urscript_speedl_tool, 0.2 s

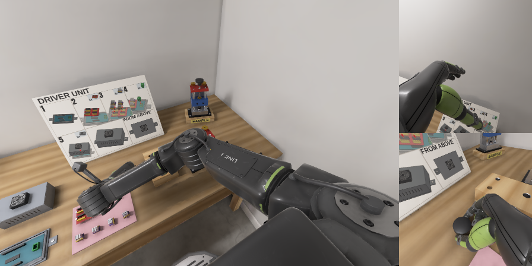R -308 557 328, -47 79 40, 63 -1 77, 19, tips 15 23 124, 15 71 125, 6 44 72, -10 40 65, -21 39 58. L -348 -25 156, 25 41 88, 83 37 -41, 96, tips 15 12 123, 21 -106 124, 4 -106 125, -13 -107 122, -28 -104 102. Base. Head -29 45. Camera 583, 0 71 71, 100 0 0

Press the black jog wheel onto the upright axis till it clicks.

speedl(in_tool([0.009, 0.001, -0.006, 0.00, 0.00, 0.00]), a=5) # right
rq_move(245) # right
set_thumb([0.010, 0.056, -0.033]) # right
set_index([0.010, -0.053, -0.033]) # right
set_middle([0.000, 0.000, -0.009]) # right
set_ring([0.000, 0.000, -0.009]) # right
set_little([0.003, 0.000, -0.009]) # right
speedl(in_tool([0.000, 0.000, 0.000, 0.00, 0.00, 0.00]), a=5) # left
rq_move(0) # left
set_thumb([0.000, 0.000, 0.000]) # left
set_index([0.000, 0.000, 0.000]) # left
set_middle([0.000, 0.000, 0.000]) # left
set_ring([0.000, 0.000, 0.000]) # left
set_little([0.000, 0.000, 0.000]) # left
set_base([0.000, 0.000, 0.00])
set_head([0.00, 0.00])
